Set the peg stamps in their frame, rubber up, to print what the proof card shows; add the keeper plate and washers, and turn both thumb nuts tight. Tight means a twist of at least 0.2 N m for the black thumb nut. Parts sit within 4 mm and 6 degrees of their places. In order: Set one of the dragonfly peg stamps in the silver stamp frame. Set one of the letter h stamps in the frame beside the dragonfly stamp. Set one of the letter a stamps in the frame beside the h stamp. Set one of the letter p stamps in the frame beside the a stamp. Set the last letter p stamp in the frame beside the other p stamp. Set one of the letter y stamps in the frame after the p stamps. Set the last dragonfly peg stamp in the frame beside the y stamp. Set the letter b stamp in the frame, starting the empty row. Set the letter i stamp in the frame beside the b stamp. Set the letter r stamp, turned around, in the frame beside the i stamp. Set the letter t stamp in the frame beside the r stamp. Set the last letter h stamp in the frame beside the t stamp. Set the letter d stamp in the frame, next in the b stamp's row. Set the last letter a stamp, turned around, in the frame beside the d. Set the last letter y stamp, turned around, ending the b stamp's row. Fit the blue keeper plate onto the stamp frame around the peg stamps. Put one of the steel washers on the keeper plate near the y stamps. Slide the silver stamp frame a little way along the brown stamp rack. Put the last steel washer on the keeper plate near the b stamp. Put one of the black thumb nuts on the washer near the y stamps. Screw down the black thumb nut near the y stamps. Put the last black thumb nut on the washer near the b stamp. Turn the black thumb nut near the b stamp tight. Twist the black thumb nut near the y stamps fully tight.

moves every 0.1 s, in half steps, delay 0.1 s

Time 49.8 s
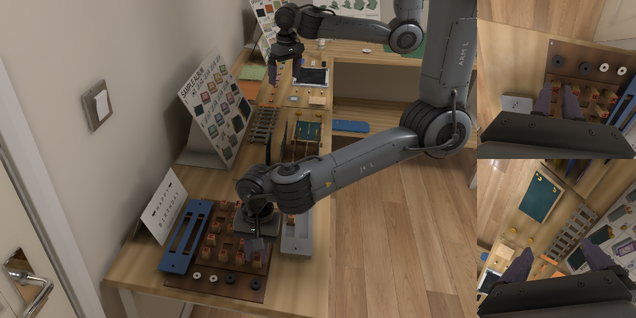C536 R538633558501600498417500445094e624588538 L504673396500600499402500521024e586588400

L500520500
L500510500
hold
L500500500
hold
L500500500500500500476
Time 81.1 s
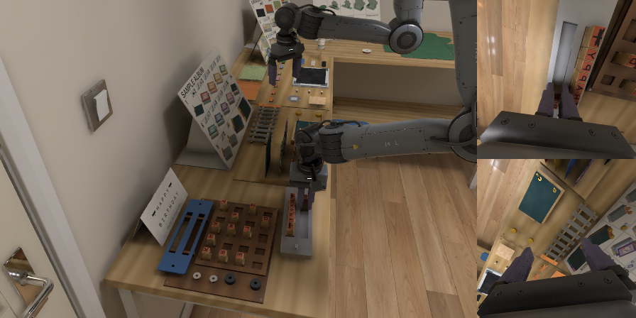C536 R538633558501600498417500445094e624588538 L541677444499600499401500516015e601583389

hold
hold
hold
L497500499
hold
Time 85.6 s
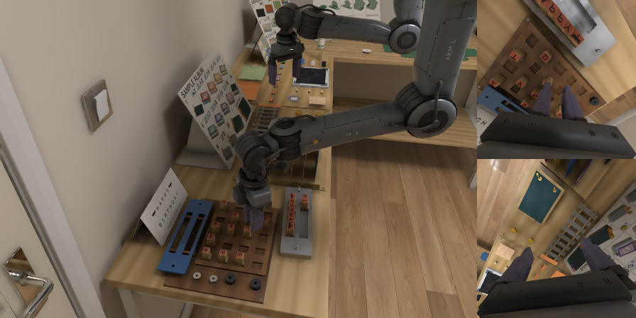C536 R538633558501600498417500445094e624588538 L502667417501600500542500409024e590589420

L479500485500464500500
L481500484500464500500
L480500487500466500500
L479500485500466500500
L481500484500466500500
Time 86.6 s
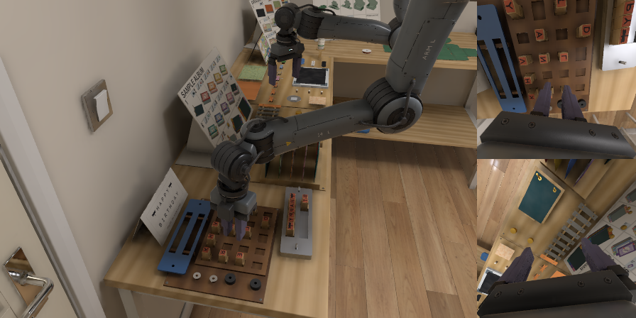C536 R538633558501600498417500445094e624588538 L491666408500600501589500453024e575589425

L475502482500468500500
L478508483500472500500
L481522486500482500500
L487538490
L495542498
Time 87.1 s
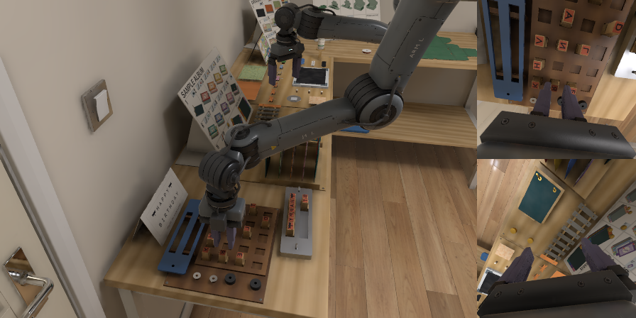C536 R538633558501600498417500445094e624588538 L484670403501600501598500479024e565587426

L499536503
L501528502
L499520503
hold
L500502500
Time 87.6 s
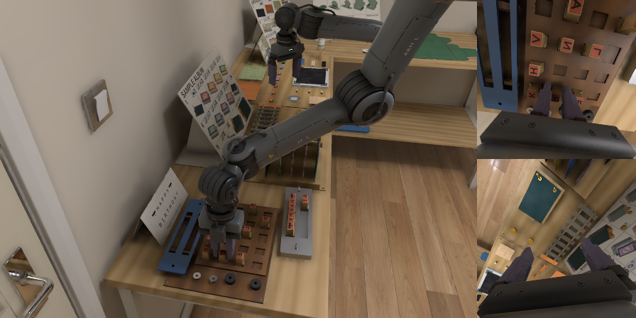C536 R538633558501600498417500445094e624588538 L484678404501600501598500479024e561586428

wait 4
L502500499
L501500497
hold
hold
hold
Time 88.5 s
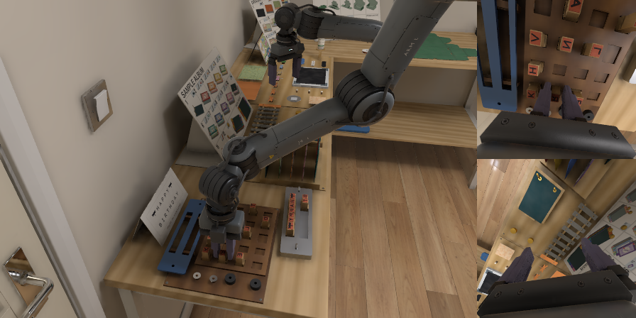C536 R538633558501600498417500445094e624588538 L484678403501600501598500479024e561586428

L500500500500500500476
hold
hold
hold
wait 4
L500484500
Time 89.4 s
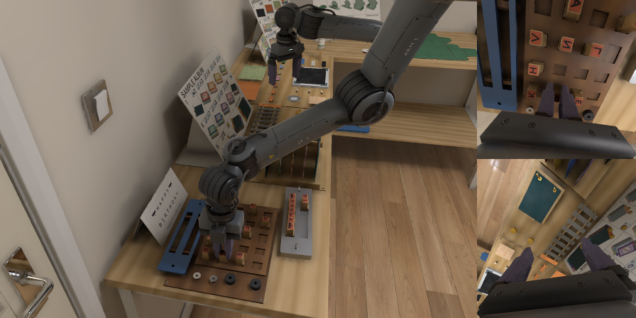C536 R538633558501600498417500445094e624588538 L484678403501600501598500479015e561586428

L500468500
L499458498
L501454497
L506460504500510500500
L513470510500522500500
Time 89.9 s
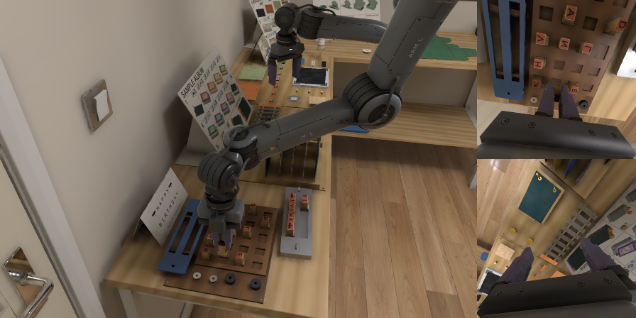C536 R538633558501600498417500445094e624588538 L484668403500600501598500478015e564587426

L518482512499528498500
L520492512500532500500
L520498513500536500500
L521500515502536499500
L520500513502536499500
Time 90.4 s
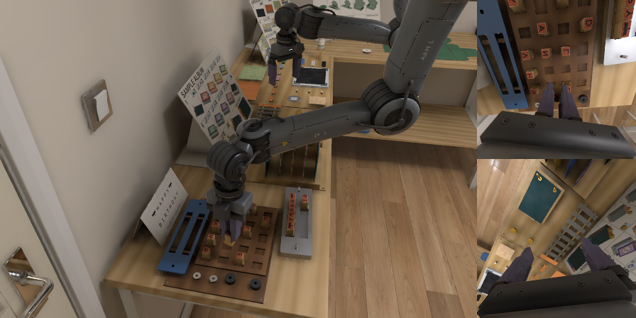C536 R538633558501600498417500445094e624588538 L489665407501600500587499450015e573589423

L518500512500536500500
L520500512500534500500
L518498512500534500500
L520500512500536500500
L520502512500536500500
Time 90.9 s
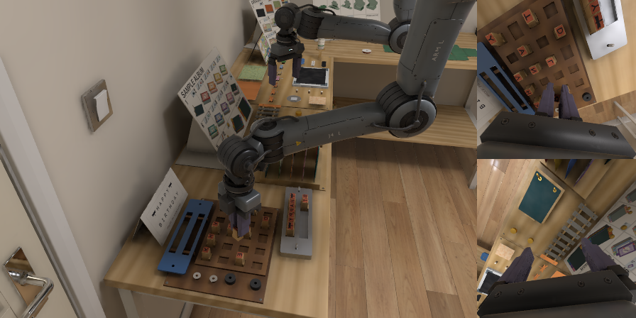C536 R538633558501600498417500445094e624588538 L494665410501600500567500426015e580589421

L520502513500536500500
L522500513500536500500
L522500511502534499500
L520500513502534499500
L521500515500536500500
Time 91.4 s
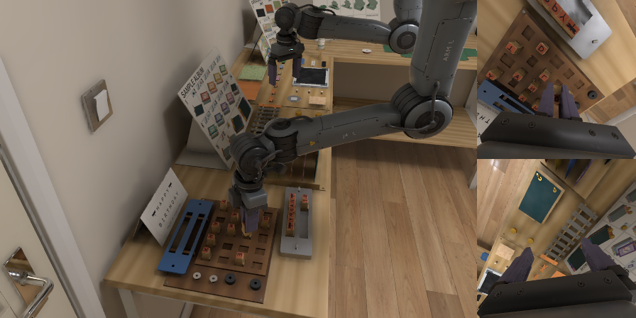C536 R538633558501600498417500445094e624588538 L500665413501600500538500407015e588589420

L522500513500536500500
L520500512500534500500
L518500512500534500500
L520500512500536500500
L520500512500536500500
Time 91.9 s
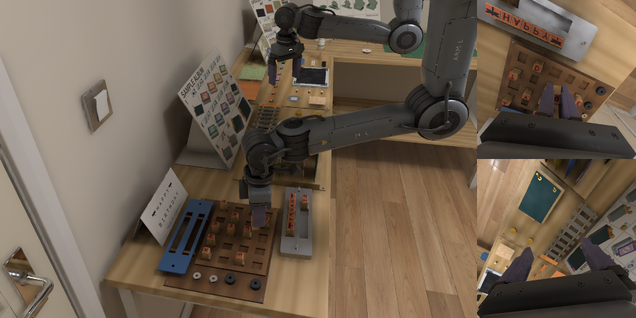C536 R538633558501600498417500445094e624588538 L506665418501600499501499400015e594589418

L520500513500536500500
L520500513502536499500
L520500512502536499500
L520500512500534500500
L520500513500534500500
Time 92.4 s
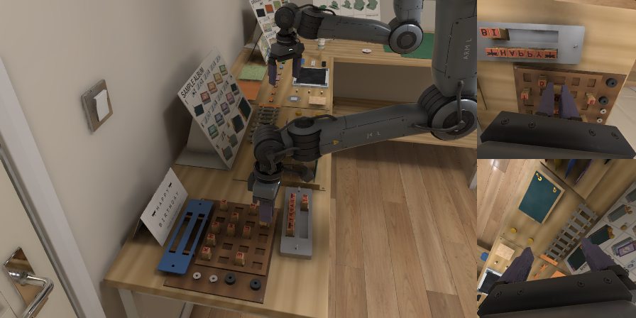C536 R538633558501600498417500445094e624588538 L512665421501600500467500406015e600588415

L520500513500536500500
L519500514500536500500
L520500512500536500500
L520500512503536501500
L520500512502536499500
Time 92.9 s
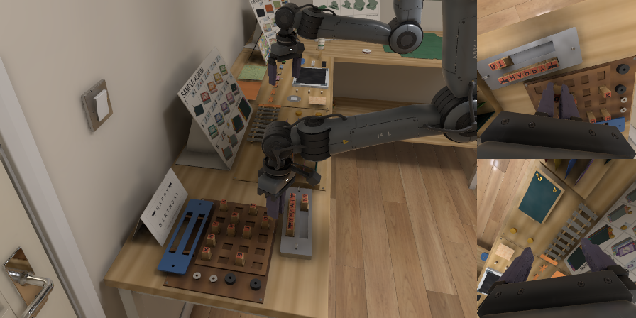C536 R538633558501600498417500445094e624588538 L517665425501600499439500420015e604586411

L522502513500534500500
L520500512500534500500
L520500512500536500500
L520500513500536500500
L520500512500534500500
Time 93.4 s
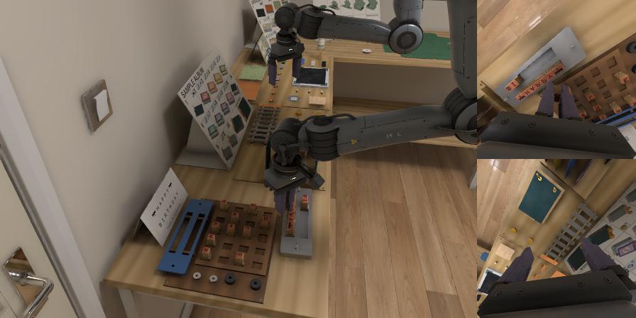C536 R538633558501600498417500445094e624588538 L523665429500600499414500449015e608585407

L520500512500536500500
L520500512500536500500
L520500512502536499500
L520502512502534499500
L520502512500534500500
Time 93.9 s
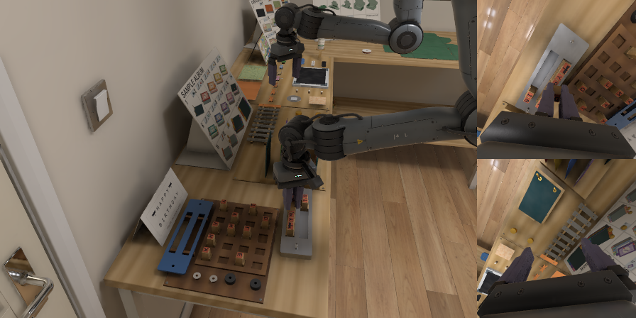C536 R538633558501600498417500445094e624588538 L529665432500600500402500481015e610583402

L520500513500536500500
L520500513500536500500
L526500517500530500500
L529502519500522500500
L527516519500512500500e497494477
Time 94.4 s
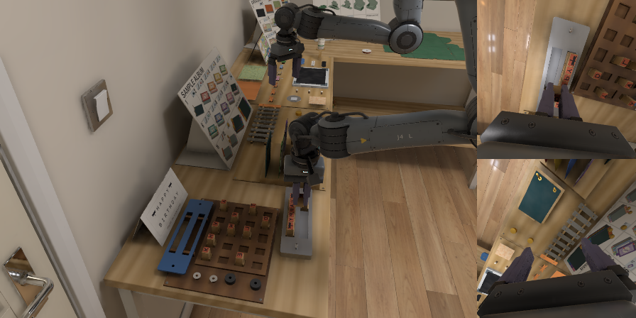C536 R538633558501600498417500445094e624588538 L535665435500600499401500510015e610582394

L522532517
L513536512
L504532505
L500526504
L499518503
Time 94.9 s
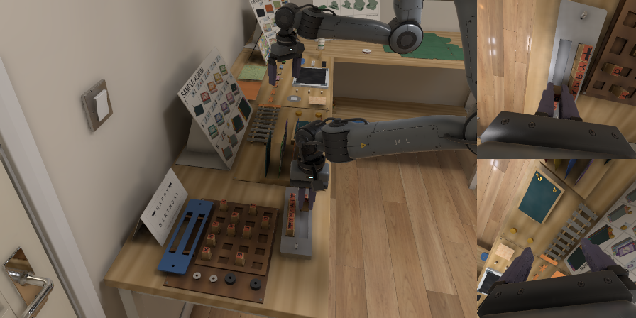C536 R538633558501600498417500445094e624588538 L540673439500600499401500516015e606581389

L497508499
hold
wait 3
L501500502500502500500
L501502502
hold
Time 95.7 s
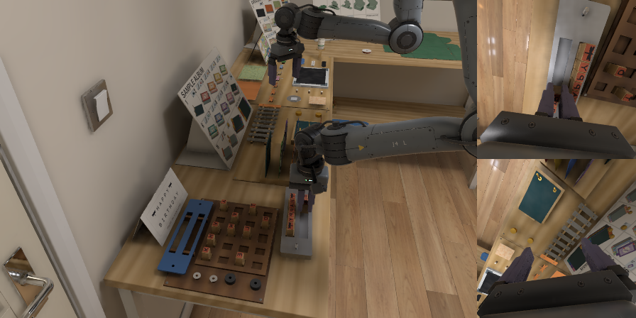C536 R538633558501600498417500445094e624588538 L540675439499600499401500516015e605582389

L500504500
L501504502
L501504502
L502506499
L502506499
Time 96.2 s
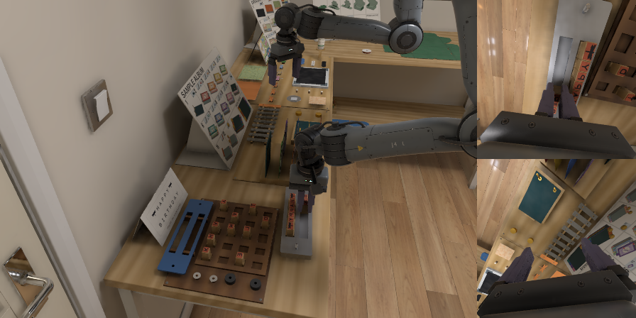C536 R538633558501600498417500445094e624588538 L540676440499600499401500516015e604582389

L501504502
hold
L500502500
hold
hold
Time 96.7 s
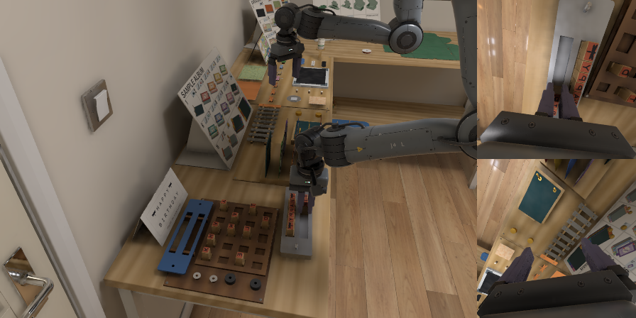C536 R538633558501600498417500445094e624588538 L540677440499600499401500516015e604582389

hold
L501502502
L501504502
hold
L501502502
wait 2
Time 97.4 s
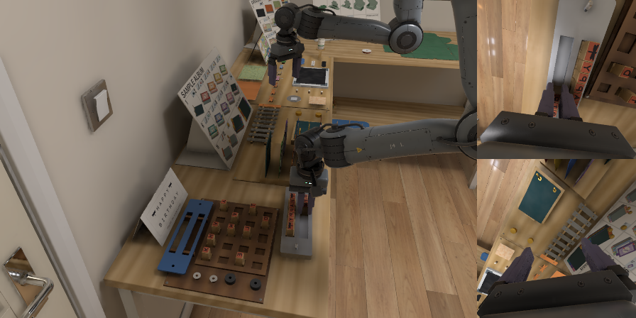C536 R538633558501600498417500445094e624588538 L540677440499600499401500516015e603582389

L501502502500500500515
L501502502500500500509
hold
hold
hold
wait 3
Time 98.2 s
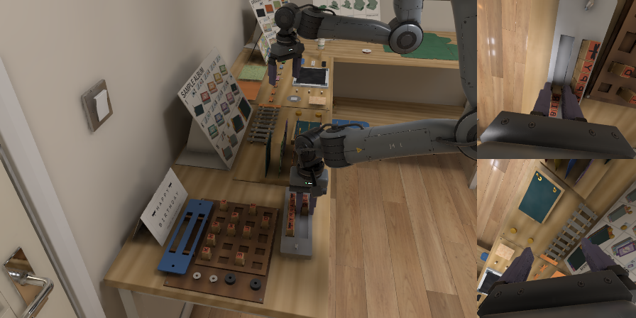C536 R538633558501600498417500445094e624588538 L540678440499600499401500516024e603582389

hold
L499486498
L499472498
L502464499
L498460501
L482464503500502500500
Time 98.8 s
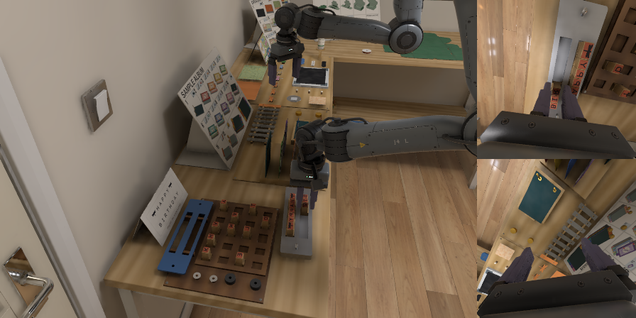C536 R538633558501600498417500445094e624588538 L540671440499600499401499516024e606581389

L462472502
L442484506500502500500
L431494506
L426498504500502500500
L426498504500504500500
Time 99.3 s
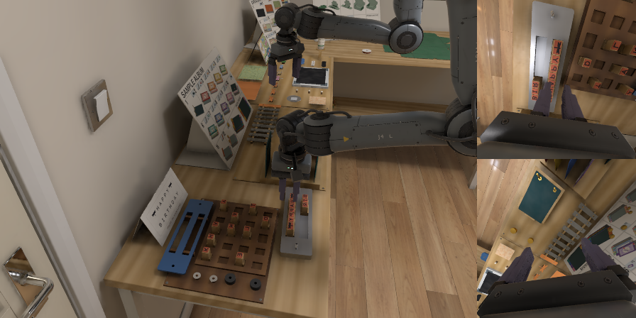C536 R538633558501600498417500445094e624588538 L528666441499600499402499518024e602585398

L425498502
L427500501500502500500
L438506501
L449514503500502500500
L468528502
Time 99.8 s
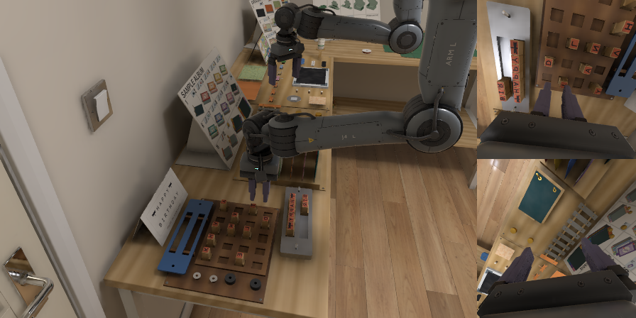C536 R538633558501600498417500445094e624588538 L507667441500600500402500520024e587589407

L486538501
L497538499
L499532498
L500526500
L502520499
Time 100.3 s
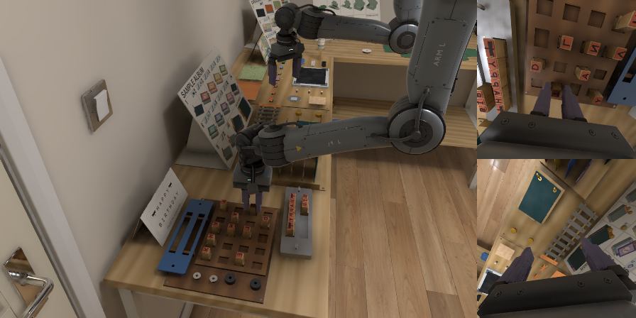C536 R538633558501600498417500445094e624588538 L504676442500600499402500521024e579589405

L502510499
L500502500
hold
hold
L500500500500500500476
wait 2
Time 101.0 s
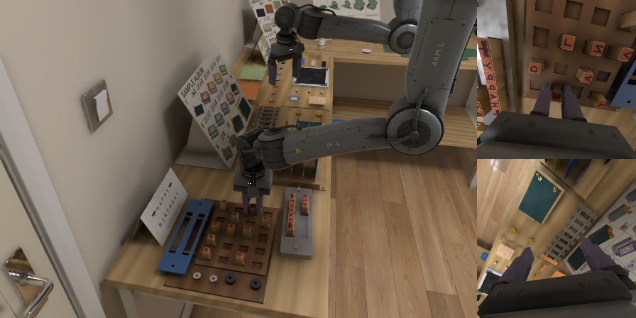C536 R538633558501600498417500445094e624588538 L504678442500600499402500521024e578589405

hold
hold
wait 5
L501500502
hold
hold
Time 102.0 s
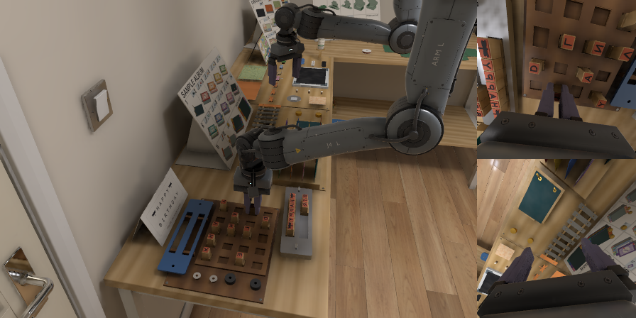C536 R538633558501600498417500445094e624588538 L504678442500600499402500521015e578589405

hold
L499486498
L499472498
L500462500
L502458499
L512456497
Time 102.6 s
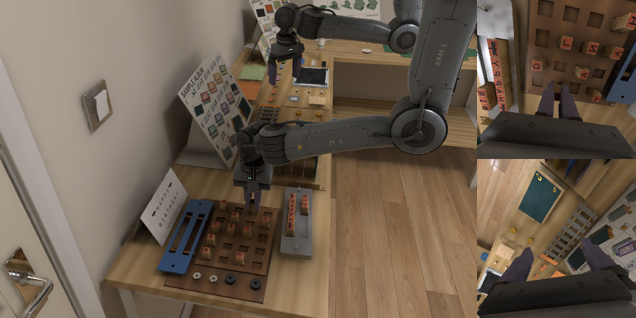C536 R538633558501600498417500445094e624588538 L504673442499600500402499521015e581589406

L526460496500498500500
L546476492
L562492488499498498500
L574500485499496498500
L578502486500496500500
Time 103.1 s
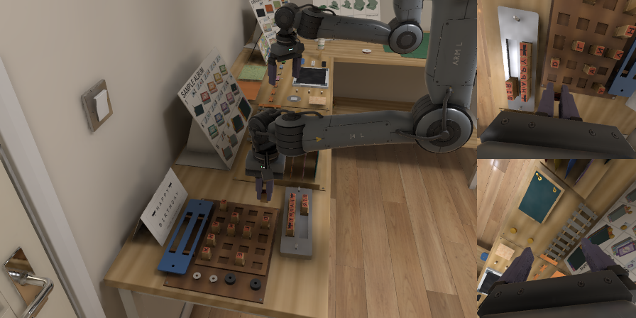C536 R538633558501600498417500445094e624588538 L512664440499600500402499520015e592588405

L576502485
L567502484500498500500e556478469
L559504487
L555508491500498500500
L538520491
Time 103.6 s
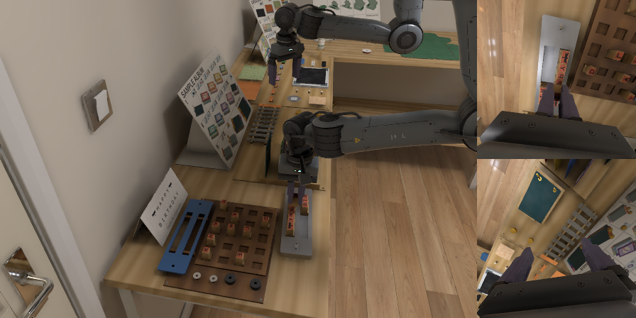C536 R538633558501600498417500445094e624588538 L532665436500600499401500517015e608583396

L520532496
L506532500
L501528502
L499524503
L500518504
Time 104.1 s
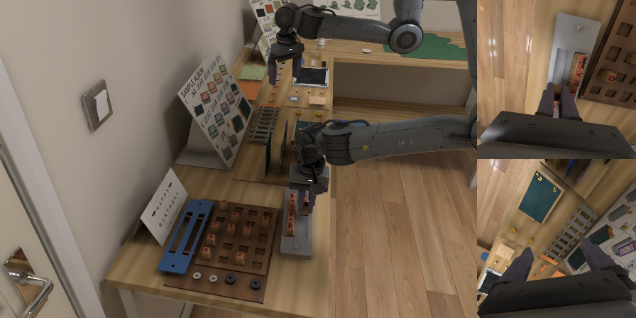C536 R538633558501600498417500445094e624588538 L539672435499600499401500516015e608581389

hold
L500502500
hold
hold
L502502499
L503502501500498500500
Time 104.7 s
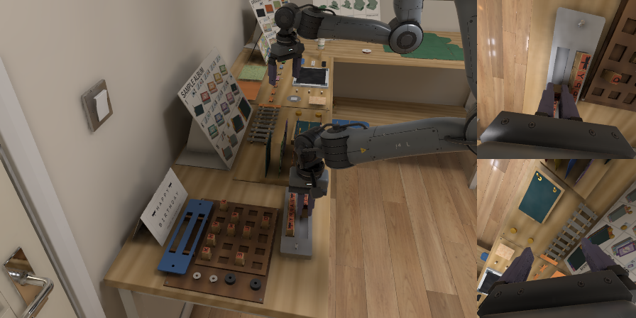C536 R538633558501600498417500445094e624588538 L539675435499600499401499516015e606581389

L503504501
L503506501
L500506500
L500506500
L502508499
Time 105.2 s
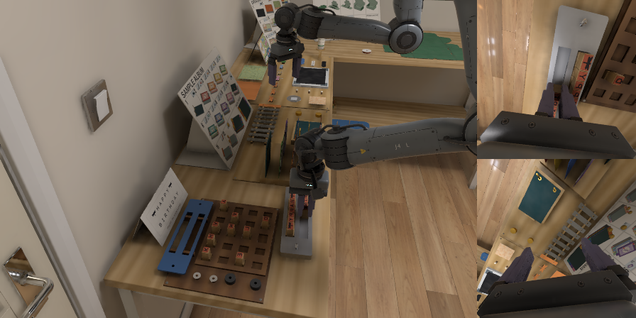C536 R538633558501600498417500445094e624588538 L539676436499600499401499516015e606581389

L502508499
L503506501
hold
L501502504
hold
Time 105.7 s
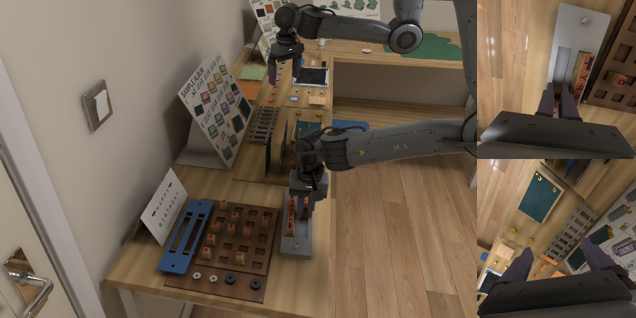C536 R538633558501600498417500445094e624588538 L539677436499600499401499516015e605581389

hold
L501500504
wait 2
L501498504
L501500504
hold
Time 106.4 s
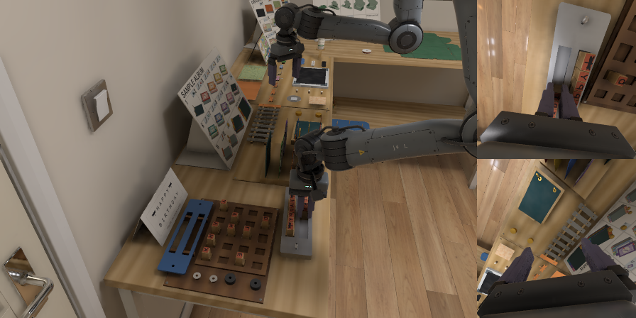C536 R538633558501600498417500445094e624588538 L539677436499600499401499516015e605582389

L501502504
hold
hold
L501500504502500499514
L501500504502500499509
hold
